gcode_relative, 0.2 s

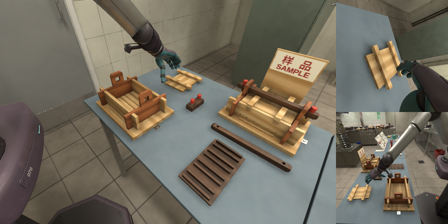R 610 316 124, 24 -31 -92, 69 72 -7, 96, tips 15 -28 114, 21 122 113, 4 123 115, -12 122 112, -28 118 92. Base. Camera 334 -277 487, 31 68 -67, 91 -41 0

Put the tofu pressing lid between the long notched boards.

G91 G1 X17.7 Y13.2 Z-15.2 A-0.9 B-2.7 C-7.4 S96.0
M100 (thumb) 0.1 -2.7 -1.3
M100 (index) 0.0 1.4 0.0
M100 (middle) 0.0 0.1 -0.9
